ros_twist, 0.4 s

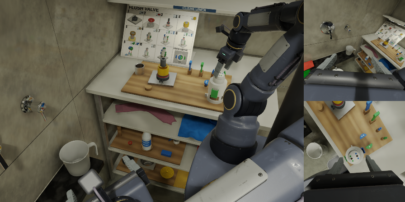R 161 -412 170, 22 -10 -97, -44 -90 -1, 70. L 309 285 295, 68 -59 -44, -59 -79 17, 110. Base. Camera 116 498 707, 29 -72 -63, -93 -36 -1

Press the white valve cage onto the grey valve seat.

right_twist: {linear: {x: 0.005, y: 0.000, z: -0.053}, angular: {x: -0.01, y: 0.03, z: 0.00}}
right_gripper: {position: 0.070}
left_twist: {linear: {x: 0.000, y: 0.000, z: 0.000}, angular: {x: 0.00, y: 0.00, z: 0.00}}
left_gripper: {position: 0.110}
cmd_vel: {linear: {x: 0.000, y: 0.000}, angular: {z: 0.000}}
